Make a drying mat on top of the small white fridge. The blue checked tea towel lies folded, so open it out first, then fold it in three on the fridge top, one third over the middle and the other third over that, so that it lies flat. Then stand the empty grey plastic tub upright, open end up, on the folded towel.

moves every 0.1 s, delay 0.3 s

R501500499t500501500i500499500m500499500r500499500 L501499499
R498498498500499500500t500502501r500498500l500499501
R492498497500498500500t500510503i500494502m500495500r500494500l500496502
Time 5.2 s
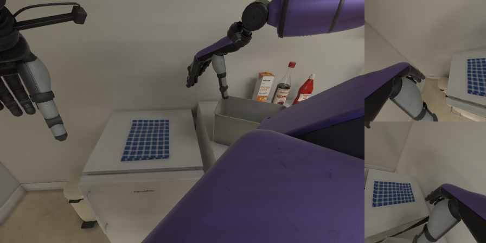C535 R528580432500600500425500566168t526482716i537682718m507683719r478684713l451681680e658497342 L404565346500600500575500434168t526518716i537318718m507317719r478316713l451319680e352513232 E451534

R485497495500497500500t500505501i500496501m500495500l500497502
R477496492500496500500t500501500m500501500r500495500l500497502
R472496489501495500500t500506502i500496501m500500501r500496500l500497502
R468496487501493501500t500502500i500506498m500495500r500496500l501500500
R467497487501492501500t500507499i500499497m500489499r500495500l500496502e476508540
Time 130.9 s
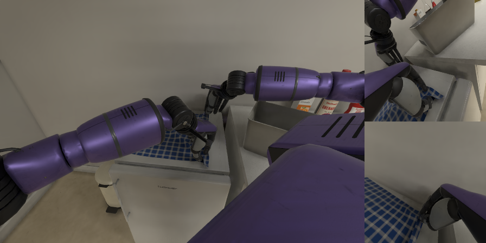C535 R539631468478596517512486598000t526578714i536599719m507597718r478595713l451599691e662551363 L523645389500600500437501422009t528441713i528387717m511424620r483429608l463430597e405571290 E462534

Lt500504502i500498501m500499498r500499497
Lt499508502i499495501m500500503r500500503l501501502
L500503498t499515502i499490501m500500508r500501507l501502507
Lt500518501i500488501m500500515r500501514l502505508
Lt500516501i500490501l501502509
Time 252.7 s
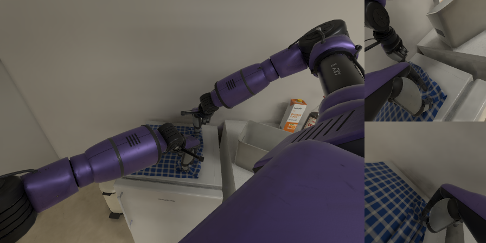C535 R524673469500600500494500600000t527569716i529594718m511579610r483575598l462573589e617524390 L509676399500600498457498410015t527445716i527384719m511424617r483429605l463430595e405585288 E462534

L499501498t500508500i500497501m500504508r500501510l500501503
Lt500509500i500497501m499501512l501502510
Lr500500507
Li499497501m500498506r500500504l501501506
L499502498t500498500i500499500m500499504
Lt500491499i500506499m500499500r500500499l500500499
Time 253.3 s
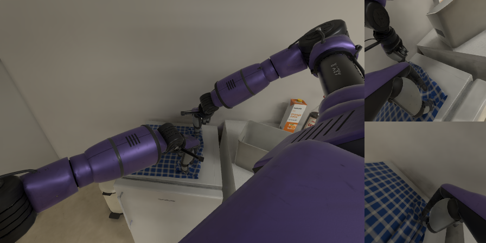C535 R524673469500600500494500600000t527569716i529594718m511579610r483575598l462573589e617524390 L509676399500600498457498410026t526455717i527381719m511426625r483430612l463431601e405585288 E462534

L499502498t501483497i502515497m500500495r500500495l500500496
L500501498t501479495i502521495m500501494r500500495l501499495
Lt502481495i503522494m500500494r500500495l501499496
L500500497t501490498i501513497m500500494r500499495l501499496
Rt503527490 L499500497t500501501i500505499m500500495r500499495l501499496
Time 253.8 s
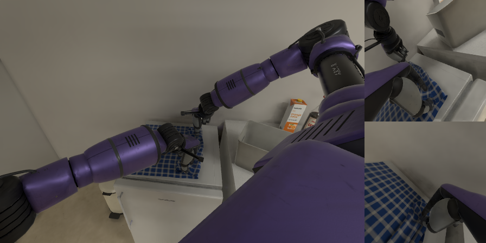C535 R524673469500600500494500600000t527569716i529594718m511579610r483575598l462573589e617524390 L508676399500600499457499410011t527443715i528388718m511425624r483430611l463431601e404585288 E462534

L499501497t499507503i500500501m500500495r499499495l501499496
Lt499509503i500498501m500500495r499499495l500499496
Lt499507503i499498502m500499495r499499495l500499496
L500502498t499505502i499498501m500498497r500498497l500499497
L500502498m500498500r500497499l500499500
